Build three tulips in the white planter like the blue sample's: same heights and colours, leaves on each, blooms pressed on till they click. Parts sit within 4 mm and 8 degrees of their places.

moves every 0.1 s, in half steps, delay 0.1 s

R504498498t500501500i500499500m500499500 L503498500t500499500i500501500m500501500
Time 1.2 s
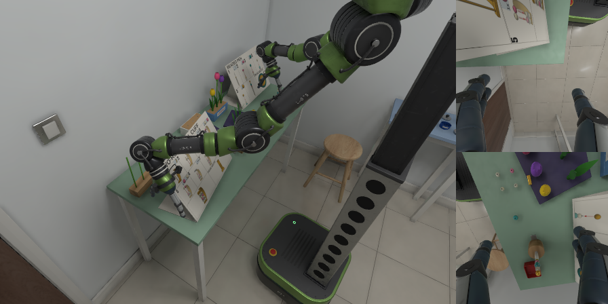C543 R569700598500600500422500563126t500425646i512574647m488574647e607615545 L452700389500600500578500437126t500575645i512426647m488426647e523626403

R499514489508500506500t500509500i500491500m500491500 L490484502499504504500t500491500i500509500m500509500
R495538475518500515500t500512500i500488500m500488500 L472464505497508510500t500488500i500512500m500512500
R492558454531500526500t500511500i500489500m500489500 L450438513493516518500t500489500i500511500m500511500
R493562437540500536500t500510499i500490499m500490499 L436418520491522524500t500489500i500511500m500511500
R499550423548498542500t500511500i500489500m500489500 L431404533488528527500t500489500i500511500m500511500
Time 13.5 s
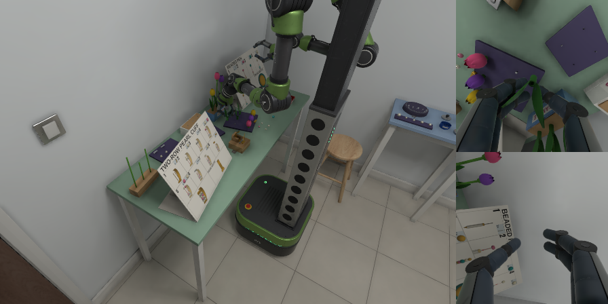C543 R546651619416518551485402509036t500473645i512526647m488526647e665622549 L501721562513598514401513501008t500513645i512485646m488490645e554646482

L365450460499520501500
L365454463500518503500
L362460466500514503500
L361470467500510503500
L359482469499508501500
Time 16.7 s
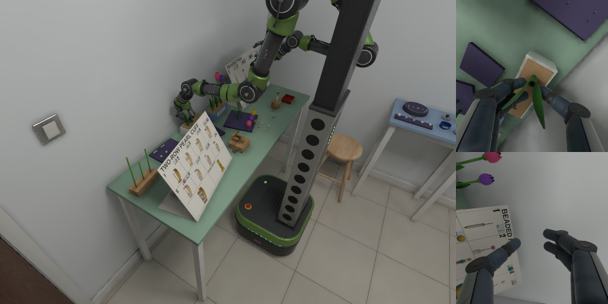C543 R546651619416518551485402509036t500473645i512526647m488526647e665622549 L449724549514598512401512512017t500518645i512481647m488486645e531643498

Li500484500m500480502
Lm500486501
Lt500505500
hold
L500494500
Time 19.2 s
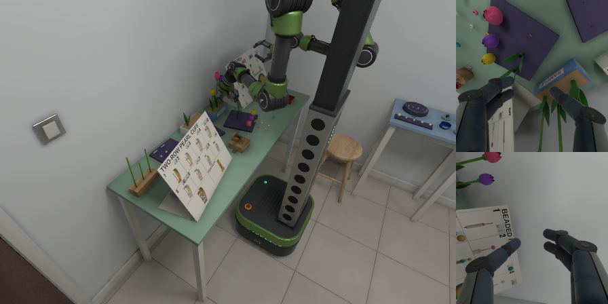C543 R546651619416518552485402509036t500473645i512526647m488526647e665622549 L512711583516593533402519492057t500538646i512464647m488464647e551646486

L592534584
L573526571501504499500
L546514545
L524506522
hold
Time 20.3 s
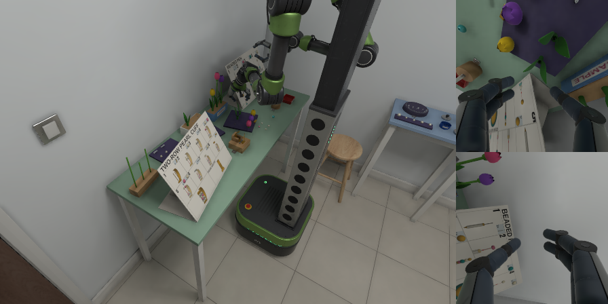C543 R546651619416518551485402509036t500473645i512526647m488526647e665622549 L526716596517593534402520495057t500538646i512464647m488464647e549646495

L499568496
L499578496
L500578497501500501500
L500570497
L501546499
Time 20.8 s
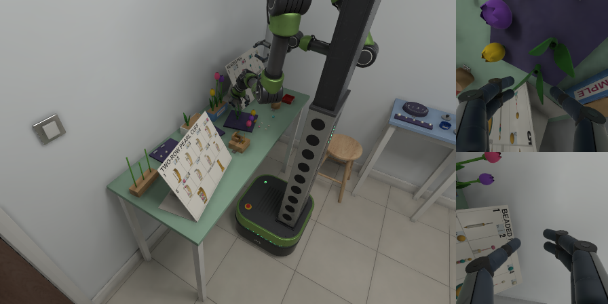C543 R546651619416518552485402509036t500473645i512526647m488526647e665622549 L526729596517593534402520496057t500538646i512464647m488464647e549645498

L500524500
hold
L500502497
hold
hold
hold
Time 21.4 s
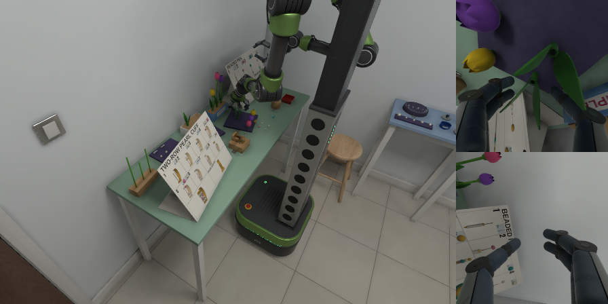C543 R546651619416518551485402509036t500473645i512526647m488526647e665622549 L526734596517592534402520496057t500538646i512464647m488464647e548645499

Lt500496500i500504500m500504500
Lt500488500i500512500m500512500
Lt500488500i500512500m500512500
Lt500488500i500512500m500512500
Lt500487500i500513500m500513500
Lt500487500i500512500m500512500
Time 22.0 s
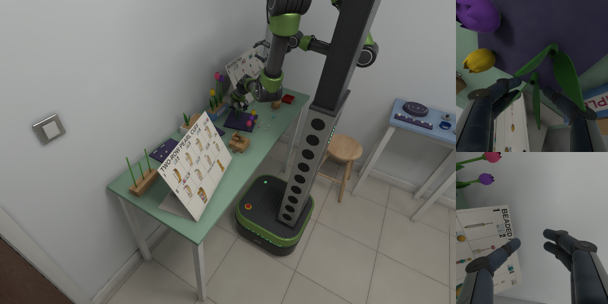C543 R546651619416518551485402509036t500473645i512526647m488526647e665622549 L526734596517592534402520496027t500522646i512478647m488478647e548645499

Lt500497499i500503499m500503499
Lt500494497i500506498m500506498
Lt500498500i500501500m500501500
Lt500494499i500504499m500504499
Lt500494499i500505499m500504499
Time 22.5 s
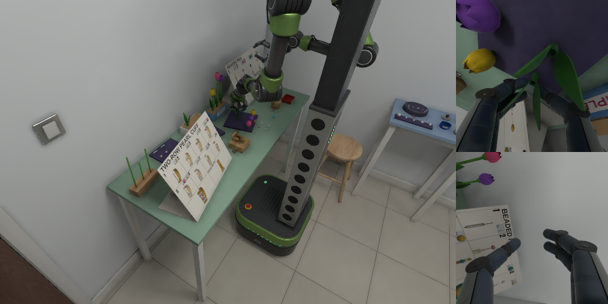C543 R546651619416518551485402509036t500473645i512526647m488526647e665622549 L526734596517592534402520496012t500514645i512484647m488486646e548645499

Li500506498m500504499
hold
Li500507498
Lm500501500
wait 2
L499470499
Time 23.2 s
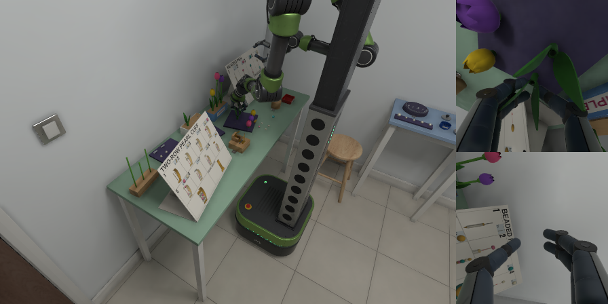C543 R546651619416518551485402509036t500473645i512526647m488526647e665622549 L526734596517592534402520496008t500513645i512485647m488490645e548645499

L497438497500502500500
L492400491500504500500
L482378481500506500500
L461378460500506500500
L439392439500506500500
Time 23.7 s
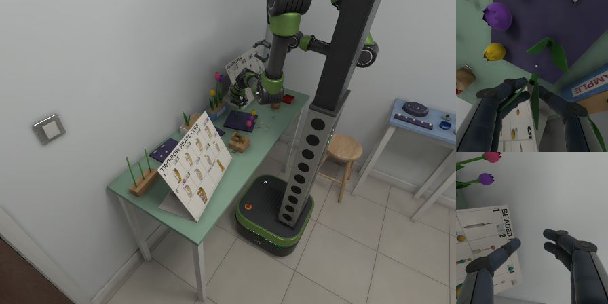C543 R546651619416518551485402509036t500473645i512526647m488526647e665622549 L524719594518593534402519498008t500513645i512485647m488490645e550646492

L418422420500508500500
L402448412500508500500
L386474413500510500500
L376492419500510500500
L367506433500512500500
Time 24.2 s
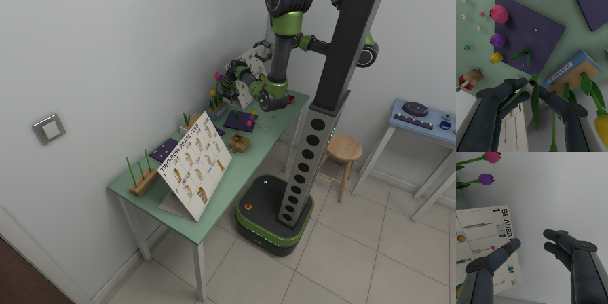C543 R546651619416518551485402509036t500473645i512526647m488526647e665622549 L506705579520592533402520503008t500513645i512485647m488490645e553646484

L361516447499512501500
L358526464499512501500
L358534478499512501500
L360544493500510503500
L367550503500510503500
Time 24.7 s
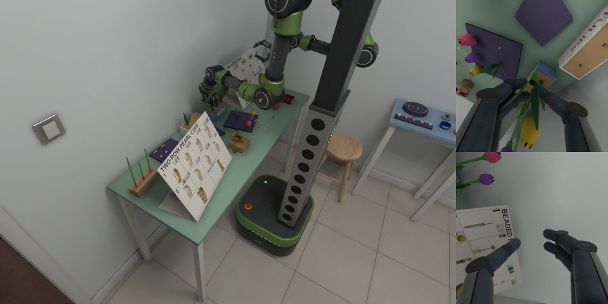C543 R546651619416518551485402509036t500473645i512526647m488526647e665622549 L479710570523592531403521512008t500513645i512485647m488490645e543645494

L398556506
L433554506
L470538504
L490520501
hold
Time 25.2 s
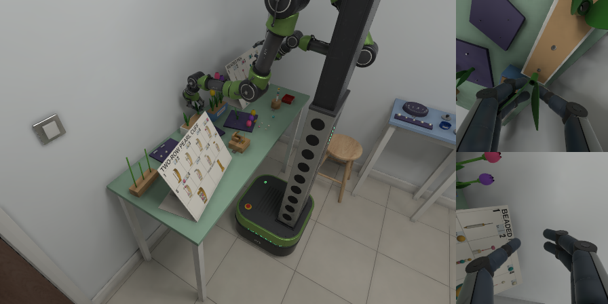C543 R546651619416518551485402509036t500473645i512526647m488526647e665622549 L462720571524592530403520515008t500513645i512485647m488490645e532643501

hold
hold
hold
L499506499497500500500
L497512497494500497500
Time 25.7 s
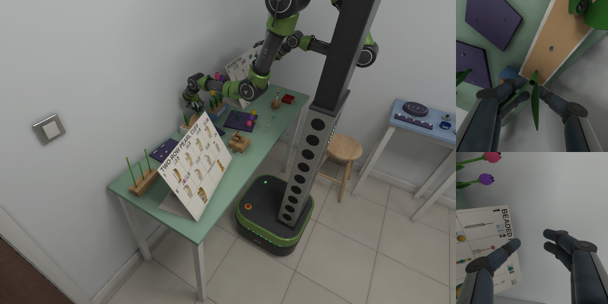C543 R546651619416518551485402509036t500473645i512526647m488526647e665622549 L461720571523593530403520515008t500513645i512485647m488490645e532643502

L497514497
L500514497
hold
hold
hold
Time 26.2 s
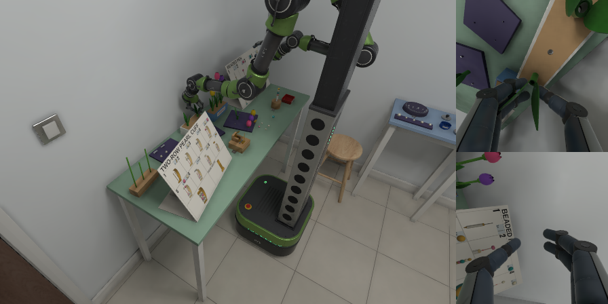C543 R546651619416518551485402509036t500473645i512526647m488526647e665622549 L461723571525593527403521515008t500513645i512485647m488490645e530642503

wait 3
L501498499
hold
hold
Lt500498499i500504499
Lt500501500i500501500
L501498499t500502500i500498500m500498500
Lt500503500i500497500m500497500
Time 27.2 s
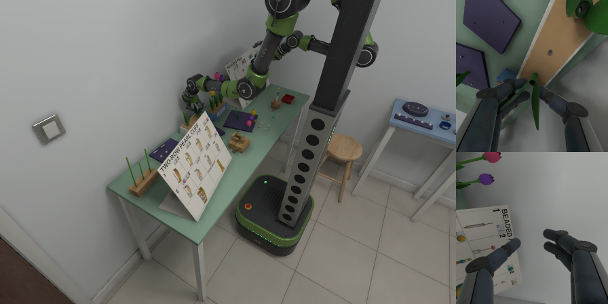C543 R546651619416518551485402509036t500473645i512526647m488526647e665622549 L461723571525593527403521515010t500514645i512484647m488490645e530642503

Lt500504500i500496500m500495500
Lt500508500i500492500m500490501
Lt500516501i500485500m500482501
Lt500519501i500483500m500479501
Lm500483501
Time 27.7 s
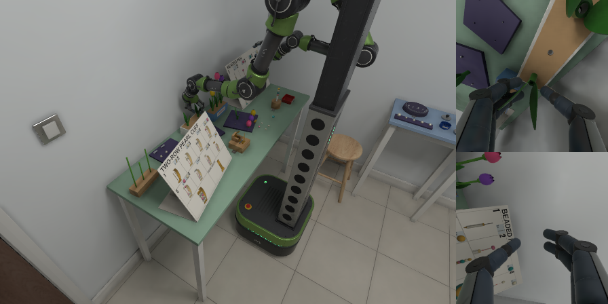C543 R546651619416518551485402509036t500473645i512526647m488526647e665622549 L461723571525593527403521515040t500529646i512470647m488474646e530642503

Lt500509500
hold
hold
L501486499
L501462499
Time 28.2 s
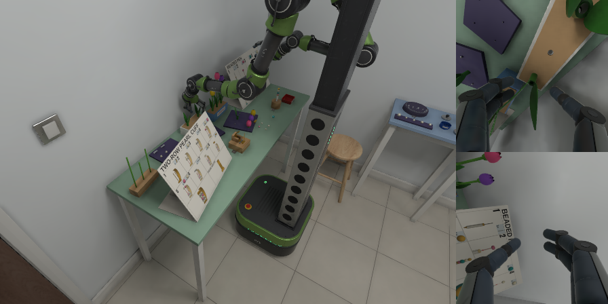C543 R546651619416518551485402509036t500473645i512526647m488526647e665622549 L461723571525593527403521515057t500538646i512464647m488464647e530642503

L501438499
L501418499
L507410499
L514404500
L540416501500496500500
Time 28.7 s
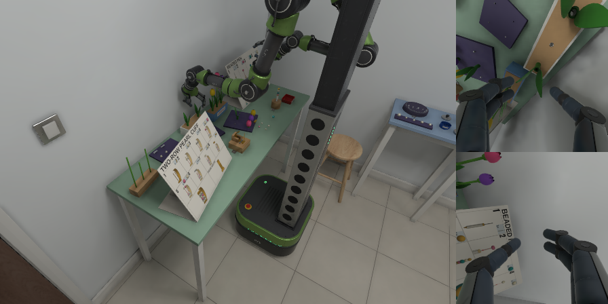C543 R546651619416518551485402509036t500473645i512526647m488526647e665622549 L462708571524593528403521514057t500538646i512464647m488464647e533643500

L578436500500488500500
L616468500500480500500
L636492500501476499500
L643512505503474500500
L640526507503478500500
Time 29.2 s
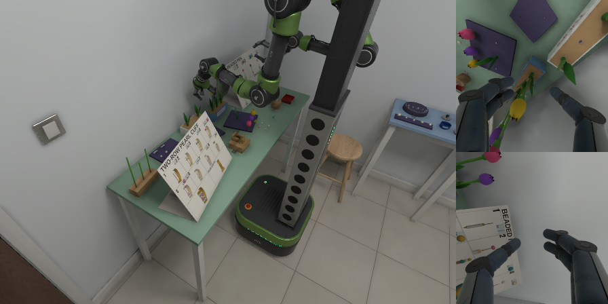C543 R546651619416518552485402509036t500473645i512526647m488526647e665622549 L482701571520593531402520502057t500538646i512464647m488464647e547646491

L637538513503482500500
L634546519
L630550528
L626554537
L614550541
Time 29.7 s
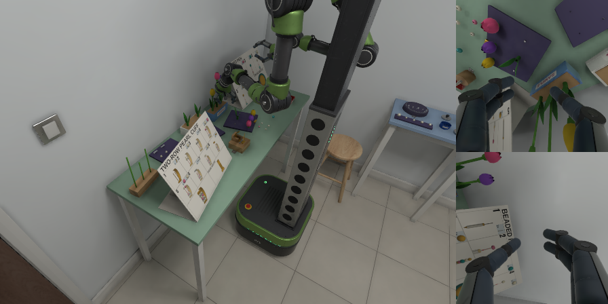C543 R546651619416518552485402509036t500473645i512526647m488526647e665622549 L509710576517593533402520495057t500538646i512464647m488464647e554646481

L595542542503500500500
L566528534
L536516521
hold
hold
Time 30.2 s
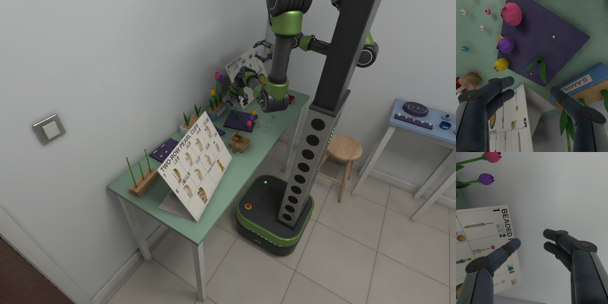C543 R546651619416518551485402509036t500473645i512526647m488526647e665622549 L522715582517593534402519495057t500538646i512464647m488464647e552646482

hold
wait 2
L500522497500502500500
L499544496
L497568494499502499500
L497578497
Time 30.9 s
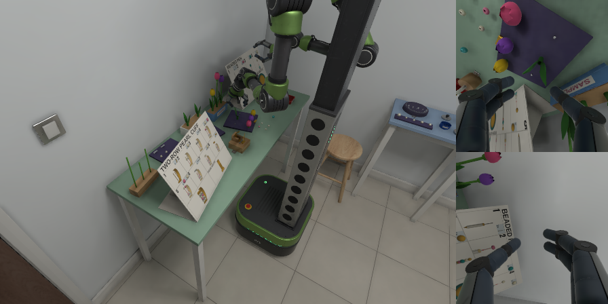C543 R546651619416518551485402509036t500473645i512526647m488526647e665622549 L522719582517592534402520496057t500538646i512464647m488464647e552646483

L499578499
L500570500
L501548499
hold
hold
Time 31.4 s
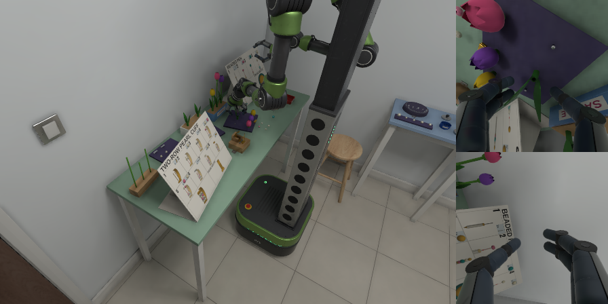C543 R546651619416518552485402509036t500473645i512526647m488526647e665622549 L522733582518593533402521496057t500538646i512464647m488464647e551646487

hold
hold
Lt500496500i500504500m500504500
Lt500488500i500512500m500512500
Lt500488500i500512500m500512500
Lt500488500i500513500m500513500
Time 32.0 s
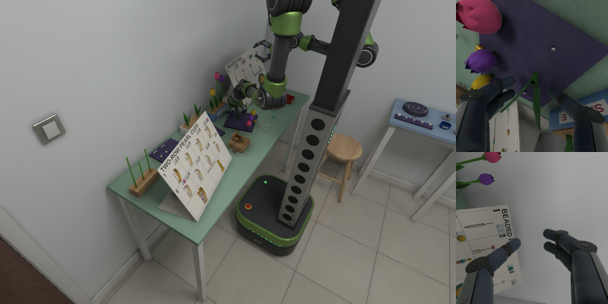C543 R546651619416518551485402509036t500473645i512526647m488526647e665622549 L522734582518593533402520496045t500531646i512470647m488470647e551646487

Lt500487500i500513500m500513500
Lt500487500i500513500m500513500
Lt500496499i500503499m500503499
Lt500493498i500506498m500506498
Lt500498499i500502499m500502499
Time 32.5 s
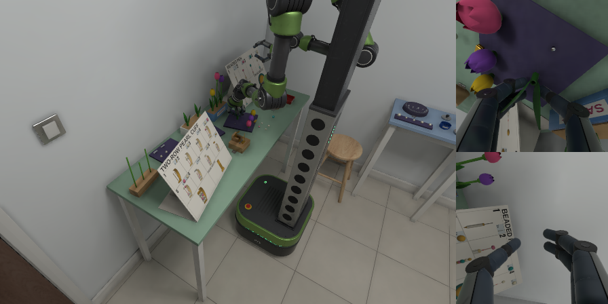C543 R546651619416518551485402509036t500473645i512526647m488526647e665622549 L522734582518593533402520496015t500516645i512484647m488485647e551646487

Lt500494499i500505499m500505499
Lt500494498i500506499m500505499
hold
Li500507498
Lt500496499
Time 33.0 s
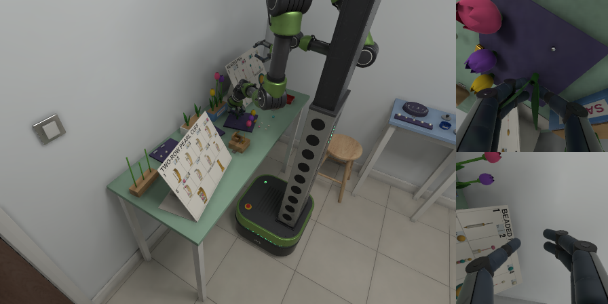C543 R546651619416518551485402509036t500473645i512526647m488526647e665622549 L522734582518593533402520496008t500513644i512485647m488490645e551646487

hold
hold
hold
L499500499
L497500500
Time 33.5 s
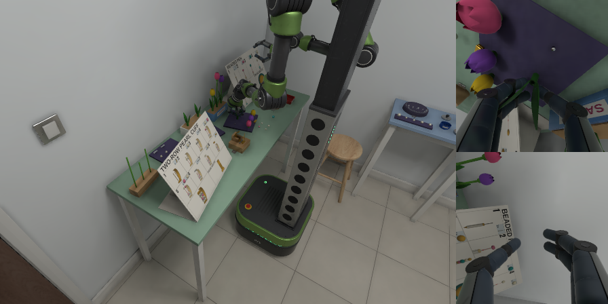C543 R546651619416518551485402509036t500473645i512526647m488526647e665622549 L522734582518593533402520496008t500513645i512485647m488491645e551646487

hold
hold
hold
L496474498
L487448495
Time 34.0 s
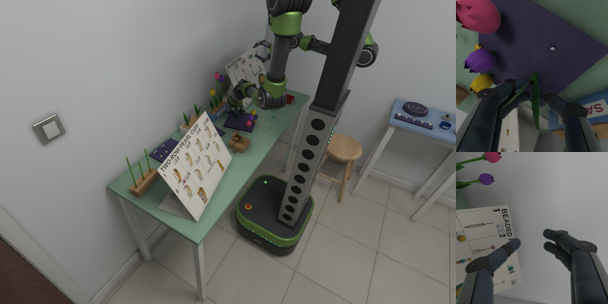C543 R546651619416518551485402509036t500473645i512526647m488526647e665622549 L521733582518593533402520496008t500513645i512485647m488491645e551646487

L461424485500504500500
L436416470
L415418454500506500500
L404424443500506500500
L398434434500508500500
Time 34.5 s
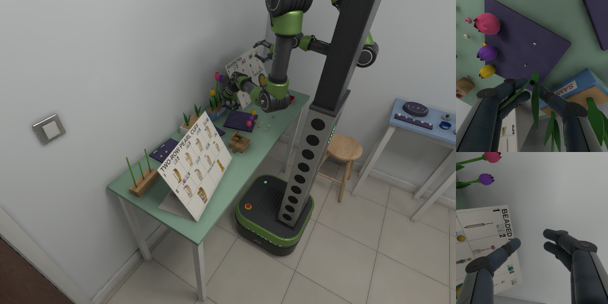C543 R546651619416518551485402509036t500473645i512526647m488526647e665622549 L509718576519592533402521499008t500513645i512485647m488491645e553646482

L394442430500508500500
L388452430500510503500
L384460431500510503500
L378472436499512501500
L374484443499512501500i500508497m500501500
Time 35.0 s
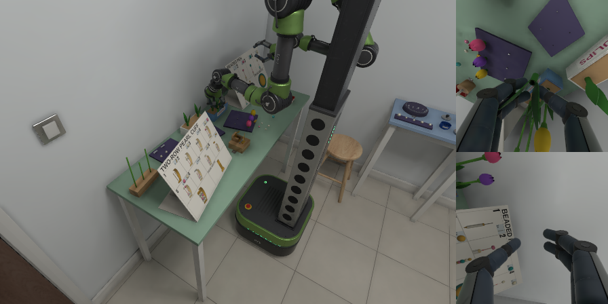C543 R546651619416518551485402509036t500473645i512526647m488526647e665622549 L487708562521592532402521505008t500513645i512485647m488491645e554646484

L371502458499512501500
L368518474499512501500
L374538496500512500500
L387554512500510500500
L419560517
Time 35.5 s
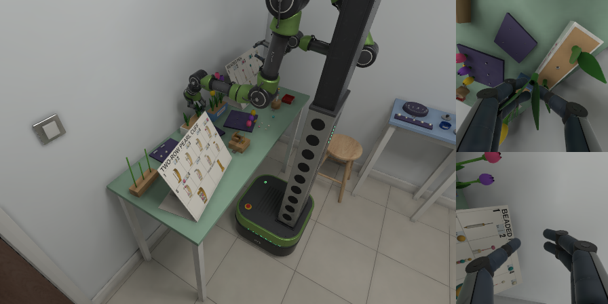C543 R546651619416518551485402509036t500473645i512526647m488526647e665622549 L461712558525592530403521514007t500513645i512485647m488492645e538645495

L452558513
L480540508
L494520503500500503500
hold
hold
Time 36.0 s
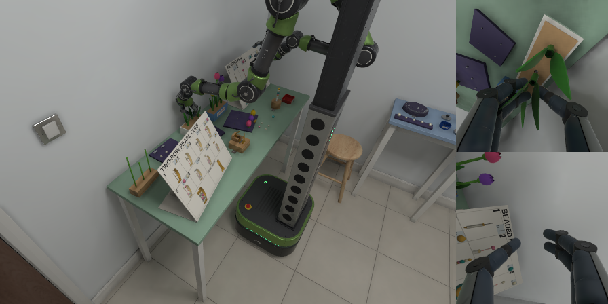C543 R546651619416518551485402509036t500473645i512526647m488526647e665622549 L455720560524592530403521515007t500513645i512485647m488492645e530643499

hold
hold
L501506499494500500500
L503510497492500500500
L503514497492500500500
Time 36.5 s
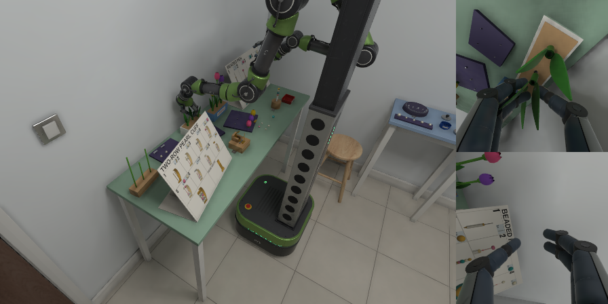C543 R546651619416518551485402509036t500473645i512526647m488526647e665622549 L455721560524593528403521514007t500513645i512485647m488492645e530643499

L503514497
L501510499
hold
hold
hold
Lt500497499i500506498
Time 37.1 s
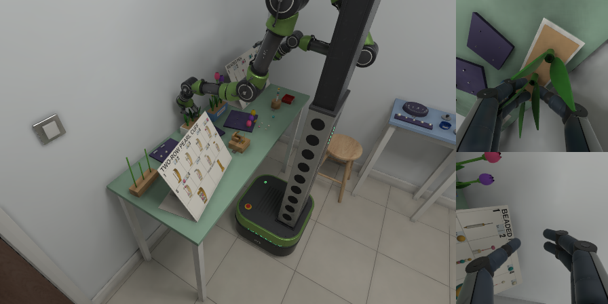C543 R546651619416518551485402509036t500473645i512526647m488526647e665622549 L455723559524594526403521514007t500513645i512485647m488492645e529643500

Lt500499500i500502500
Lt500501500i500499500m500499500
Lt500502500i500498500m500497500
Lt500503500i500497500m500496500
Lt500505500i500496500m500495500
Lt500512500i500488500m500485501
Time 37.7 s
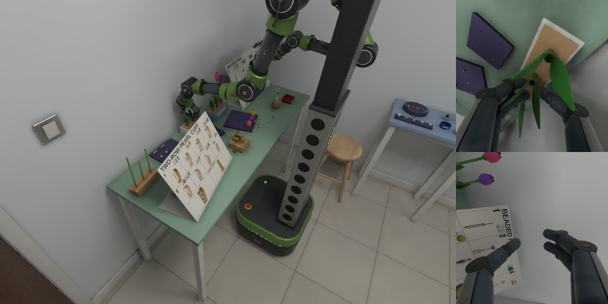C543 R546651619416518551485402509036t500473645i512526647m488526647e665622549 L455723559524594526403521514013t500516645i512483647m488489645e529643500

Lt500520500i500481499m500477501
Lt500518500m500479501
Li500490500m500486501
Li500496500
Lm500497500
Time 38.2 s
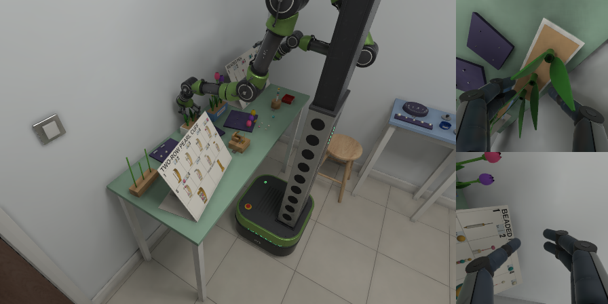C543 R546651619416518551485402509036t500473645i512526647m488526647e665622549 L455723559524594526403521514054t500536645i512464647m488466646e529643500

L501496499
L501474499m500499500
L501450499
L501426499
L504414499
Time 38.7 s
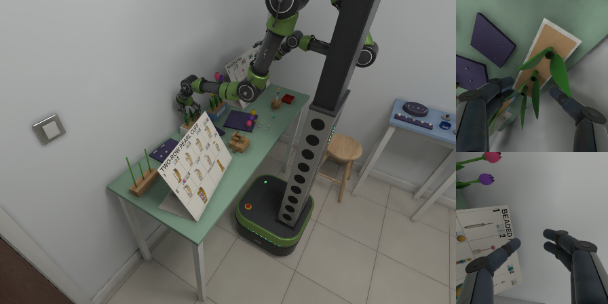C543 R546651619416518551485402509036t500473645i512526647m488526647e665622549 L455717559524594526403521514056t500537645i512464647m488464647e531643499

L510406502
L524406508
L558420517500500503500
L594442526501502504500
L622466535503502506500
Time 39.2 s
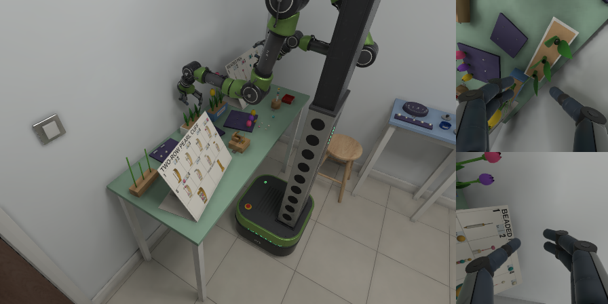C543 R546651619416518552485402509036t500473645i512526647m488526647e665622549 L462700562523594526403520514056t500537645i512464647m488464647e538645496

L636486538501502507500
L638504540503502509500
L638518540503502509500
L635530540504502507500
L634538538504502507500
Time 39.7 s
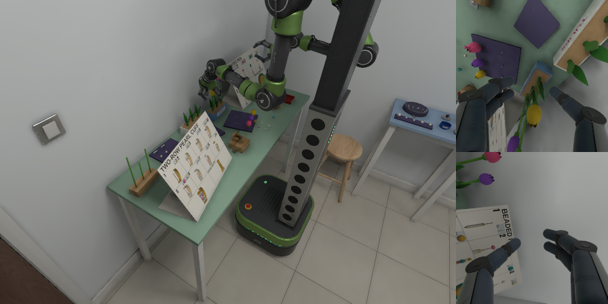C543 R546651619416518552485402509036t500473645i512526647m488526647e665622549 L489701570517595526402513515056t500537645i512464647m488464647e552646486

L631544538504502510500
L631548538504502510500
L629550540504500510500
L628552541505500509500
L628554541504500507500
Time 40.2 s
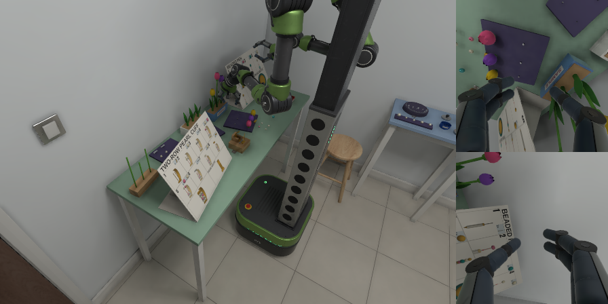C543 R546651619416518552485402509036t500473645i512526647m488526647e665622549 L515710578510595528401506516056t500537645i512464647m488464647e554645478

L626554542504500507500
L626552542503500506500
L624550542503500506500
L610542536501500504500
L590532530
